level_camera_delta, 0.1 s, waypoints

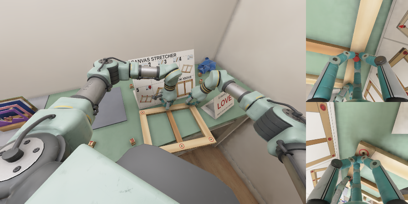R 223 538 474, -33 92 18, -1 19 -98, 0, tips 0 -6 146, 4 3 146, -6 2 147. L 87 534 443, 0 100 0, -83 0 56, 13, tips 0 14 148, 14 -6 148, -13 -6 147. Base. Head 27 48. Camera 1421, 0 75 67, 100 0 0

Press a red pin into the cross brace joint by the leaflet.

R499508500499500500548t500529478i465479463m537480462 L501501500500500500487t500500500i495500498m505501499 B500500500 E499499
